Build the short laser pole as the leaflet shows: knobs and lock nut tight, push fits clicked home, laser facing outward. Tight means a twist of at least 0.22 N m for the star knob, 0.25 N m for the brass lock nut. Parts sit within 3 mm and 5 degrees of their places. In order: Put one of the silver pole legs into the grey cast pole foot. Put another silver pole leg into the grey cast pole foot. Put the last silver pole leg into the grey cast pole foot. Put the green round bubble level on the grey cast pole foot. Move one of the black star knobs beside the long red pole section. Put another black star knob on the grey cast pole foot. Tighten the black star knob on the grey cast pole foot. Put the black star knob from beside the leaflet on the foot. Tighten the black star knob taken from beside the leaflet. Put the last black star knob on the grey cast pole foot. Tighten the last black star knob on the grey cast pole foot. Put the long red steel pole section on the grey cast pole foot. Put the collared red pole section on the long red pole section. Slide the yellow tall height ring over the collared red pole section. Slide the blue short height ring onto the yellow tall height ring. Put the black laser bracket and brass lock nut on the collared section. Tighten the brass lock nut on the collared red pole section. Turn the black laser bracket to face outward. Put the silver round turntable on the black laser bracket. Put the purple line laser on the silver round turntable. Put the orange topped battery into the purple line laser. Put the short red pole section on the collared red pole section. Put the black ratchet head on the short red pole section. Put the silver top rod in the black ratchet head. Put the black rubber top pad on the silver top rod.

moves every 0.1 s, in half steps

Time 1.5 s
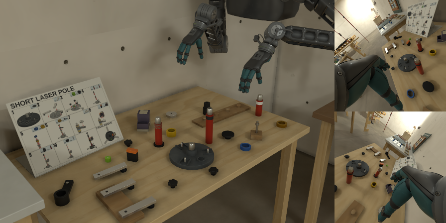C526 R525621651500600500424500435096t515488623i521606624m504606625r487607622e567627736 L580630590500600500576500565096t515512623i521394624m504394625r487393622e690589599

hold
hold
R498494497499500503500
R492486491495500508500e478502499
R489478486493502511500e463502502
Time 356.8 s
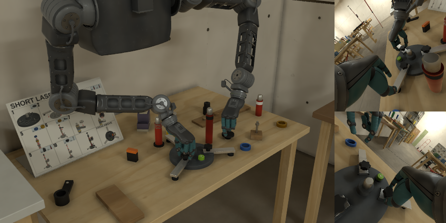C526 R512688554500600500580500441019t514524625i515570626m507545569r490542561e404622551 L557675577500600500550500587018t516476624i515430626m507457574r490460566e582557653

Rt494498499i506502499
Rt487502500i512498500
Rt484507500i515493500
Rt488509500i512491500
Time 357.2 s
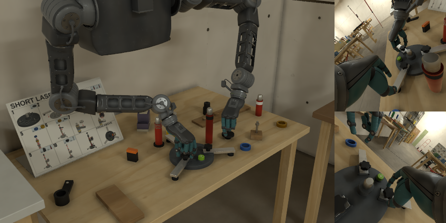C526 R512688554500600500580500441018t502524625i527569626m507545569r490542561e404622551 L557675577500600500550500587018t516476624i515430626m507457574r490460566e582557653

Rt496510499i504491499
Rt505511499i497490498
Rt509512499i493488497
Rt511508500i493490498
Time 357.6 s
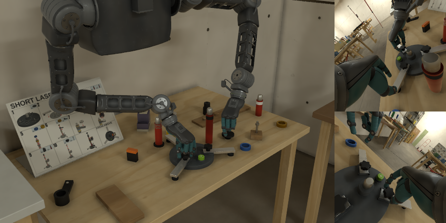C526 R512688554500600500580500441006t498532624i532562626m507545569r490542561e404622551 L557675577500600500550500587018t516476624i515430626m507457574r490460566e582557653

hold
Rt511507499i493491497
Rt511508498i492491496
Rt512509498i492491496
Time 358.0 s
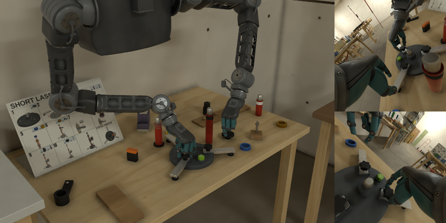C526 R512688554500600500580500441011t502529625i527565626m507545569r490542561e404622551 L557675577500600500550500587018t516476624i515430626m507457574r490460566e582557653

Rt512509497i492490496
Rt512511497i493490497
Rt510512497i494489497
Rt508512497
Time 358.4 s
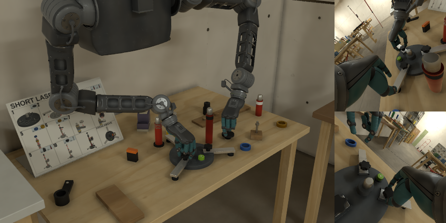C526 R512688554500600500580500441016t512525625i518568626m507545569r490542561e404622551 L557675577500600500550500587018t516476624i515430626m507457574r490460566e582557653

Rt503500499i497500499
Rt502497499i499503499
Rt501496500i500504500
Rt497498500i504502500
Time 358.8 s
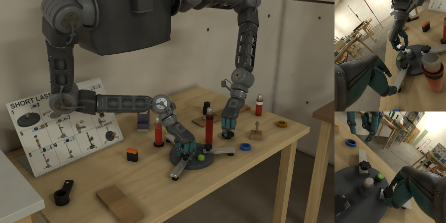C526 R512688554500600500580500441020t515523624i515571625m507545569r490542561e404622551 L557675577500600500550500587018t516476624i515430626m507457574r490460566e582557653

Rt490501500i510499500
Rt484506500i515495500
Rt485508500i514492500
Rt492509500i507492500
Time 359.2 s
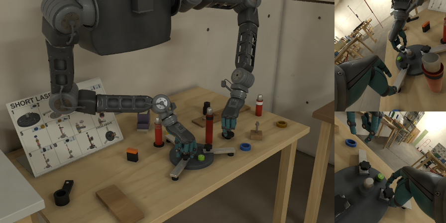C526 R512688554500600500580500441015t499526624i531567626m507545569r490542561e404622551 L557675577500600500550500587018t516476624i515430626m507457574r490460566e582557653

Rt501510500i499490499
Rt508512499i494488497
Rt510512499i493487497
Rt511508499i493490497
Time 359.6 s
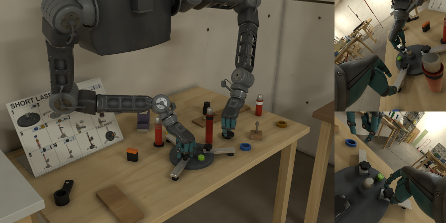C526 R512688554500600500580500441007t498532624i532562626m507545569r490542561e404622551 L557675577500600500550500587018t516476624i515430626m507457574r490460566e582557653

Rt511508499i492490497
Rt512508499i492491497
Rt512509498i492491496
Rt513509497i492490496
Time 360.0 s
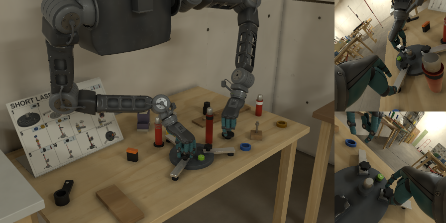C526 R512688554500600500580500441012t503528625i527566626m507545569r490542561e404622551 L557675577500600500550500587018t516476624i515430626m507457574r490460566e582557653

Rt512510497i492490496
Rt511511497i493489497
Rt510512497i495488497
hold
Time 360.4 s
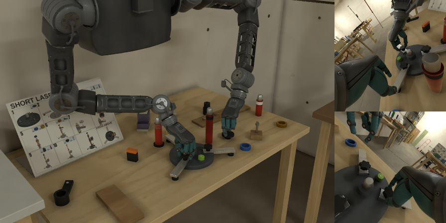C526 R512688554500600500580500441016t513525624i517568626m507545569r490542561e404622551 L557675577500600500550500587018t516476624i515430626m507457574r490460566e582557653

Rt502499500i498501500
Rt500496500i499503500
R501500502t498497500i501503500
Rt492499499i507501499
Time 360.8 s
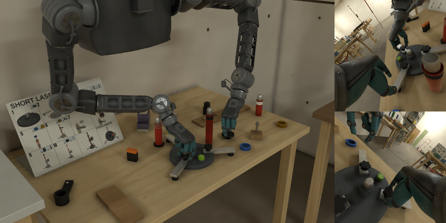C526 R512688554500600500580500441021t514522625i515571626m507545569r490542561e404622551 L557675577500600500550500587018t516476624i515430626m507457574r490460566e582557653

Rt486503500i514497500
Rt484507500i516493500
R500500500t489509500i510492500
Rt498510500i502491499
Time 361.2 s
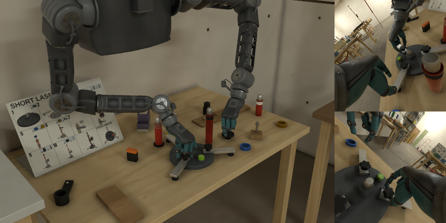C526 R512688554500600500580500441012t497527625i532565626m507545569r490542561e404622551 L557675577500600500550500587018t516476624i515430626m507457574r490460566e582557653

Rt506511499i495489498
Rt510512499i493487497
Rt511509499i494489497
Ri493490497
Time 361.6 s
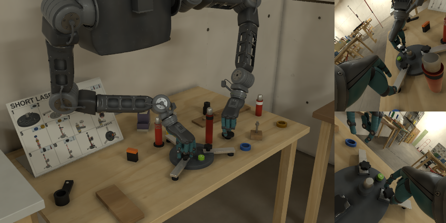C526 R512688554500600500580500441008t498531624i531563626m507545569r490542561e404622551 L557675577500600500550500587018t516476624i515430626m507457574r490460566e582557653

Rt512508499
Rt513508498i492490496
Rt514509498i492490496
Rt513510498i491490496
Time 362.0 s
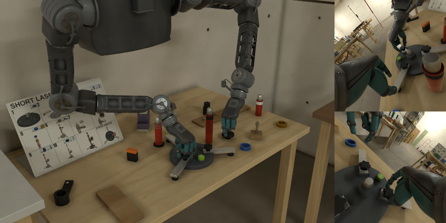C526 R512688554500600500580500441014t504527624i526566626m507545569r490542561e404622551 L557675577500600500550500587018t516476624i515430626m507457574r490460566e582557653

Rt512511497i492489496
Rt511512497i494488497
Rt509513497i497487497
Rt503500500i498499500
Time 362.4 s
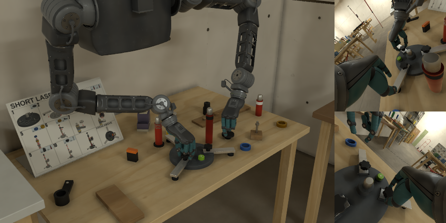C526 R512688554500600500580500441017t514525625i516569626m507545569r490542561e404622551 L557675577500600500550500587018t516476624i515430626m507457574r490460566e582557653

Rt501497499i499502499
Rt500496499i500503499
Rt496498499i505501499
Rt488502500i511498500
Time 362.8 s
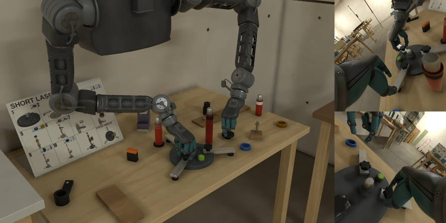C526 R512688554500600500580500441022t513522624i516572625m507545569r490542561e404622551 L557675577500600500550500587018t516476624i515430626m507457574r490460566e582557653

Rt484506500i516494500
Rt485509500i513492500
Rt494509500i505492500
Rt503511500i497490499
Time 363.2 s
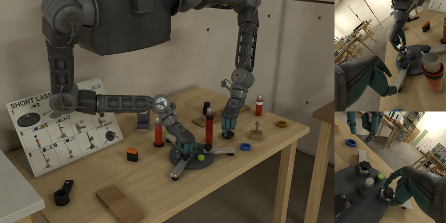C526 R512688554500600500580500441010t496529624i533564626m507545569r490542561e404622551 L557675577500600500550500587018t516476624i515430626m507457574r490460566e582557653

Rt509512499i493488497
Rt511509500i493489498
Rt511508500
Rt512508499i494490497
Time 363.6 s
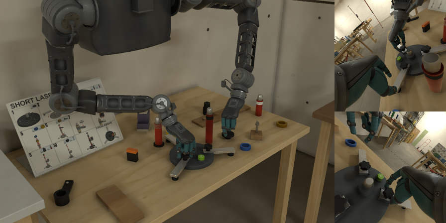C526 R512688554500600500580500441008t498531624i530563627m507545569r490542561e404622551 L557675577500600500550500587018t516476624i515430626m507457574r490460566e582557653

Rt512508499i493491496
Rt513508498i492491496
Rt514509498i492490496
Rt514510497i493489496
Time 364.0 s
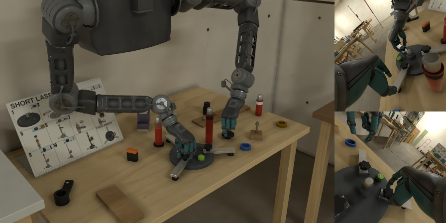C526 R512688554500600500580500441014t504527624i523567626m507545569r490542561e404622551 L557675577500600500550500587018t516476624i515430626m507457574r490460566e582557653

Rt513511497i494489496
Rt512512497i496488497
Rt506501500i496499500
Rt504498500i498502500
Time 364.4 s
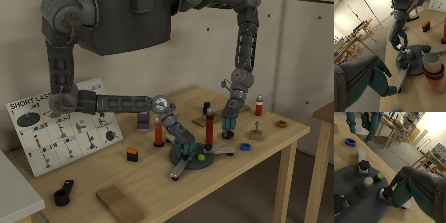C526 R512688553500600500580500441017t512525624i515569626m507545569r490542561e404622551 L557675577500600500550500587018t516476624i515430626m507457574r490460566e582557653

Rt503496500i500503500
Rt500497500i503502500
Rt492501500i509499500
Rt485505500i514495500
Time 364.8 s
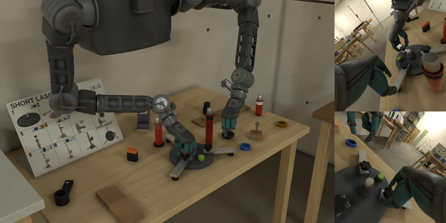C526 R512688554500600500580500441022t511521624i519572626m507545569r490542561e404622551 L557675577500600500550500587018t516476624i515430626m507457574r490460566e582557653

Rt484509499i515492499
Rt491509499i509492499
Rt500510500i501491499
Rt507511500i495489498
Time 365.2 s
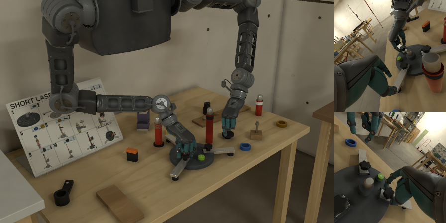C526 R512688554500600500580500441007t497531624i532562625m507545569r490542561e404622551 L557675577500600500550500587018t516476624i515430626m507457574r490460566e582557653

Rt509511499i493488497
Rt510507500i494491498
Rt510507499i493492497
Rt511507499i493492497
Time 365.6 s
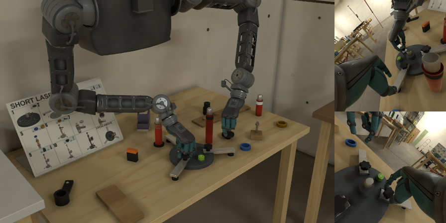C526 R512688554500600500580500441007t499531624i530562626m507545569r490542561e404622551 L557675577500600500550500587018t516476624i515430626m507457574r490460566e582557653

Rt512507499i492492497
Rt513508498i492492497
Rt514509497i493491496
Rt514511497i494490497
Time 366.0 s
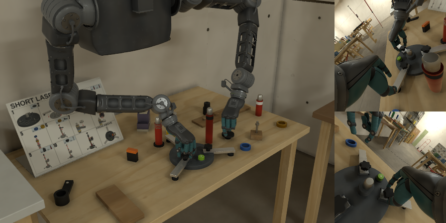C526 R512688554500600500580500441015t506526624i522567626m507545569r490542561e404622551 L557675577500600500550500587018t516476624i515430626m507457574r490460566e582557653

Rt512512497i495489497
hold
Rt503500499i497501499
Rt502497499i499504499
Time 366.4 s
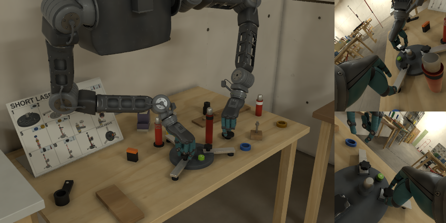C526 R512688554500600500580500441017t514524624i515568626m507545569r490542561e404622551 L557675577500600500550500587018t516476624i515430626m507457574r490460566e582557653

Rt500497500i500504500
Rt494499500i506501500
Rt487503500i512497500
Rt484507500i516493500
